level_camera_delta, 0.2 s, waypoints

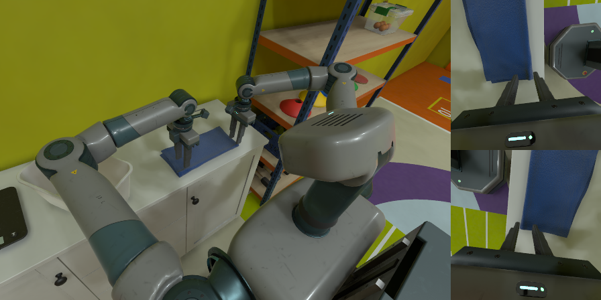R 133 688 782, 0 100 0, -65 0 76, 35. L -80 671 608, 0 100 0, 68 0 -73, 42. Camera 739, 9 70 71, 99 -13 0

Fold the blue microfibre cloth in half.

R512476493500500500500 L509486518500470500505
